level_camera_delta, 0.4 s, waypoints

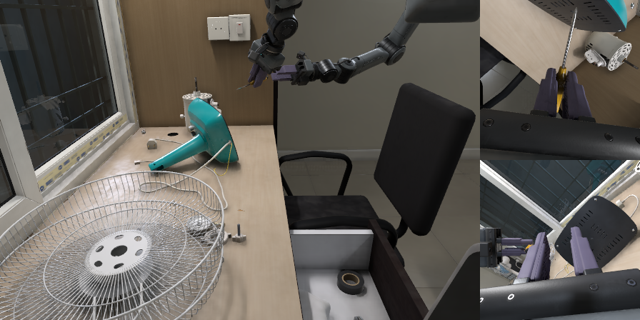R 127 202 1226, -94 -4 -35, -29 64 71, 30. L 42 193 1056, -33 81 49, -62 -57 54, 14. Base. Camera 461, -1 40 92, 100 3 0

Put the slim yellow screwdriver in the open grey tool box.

R500500500 L509501418488474482486 B500500500
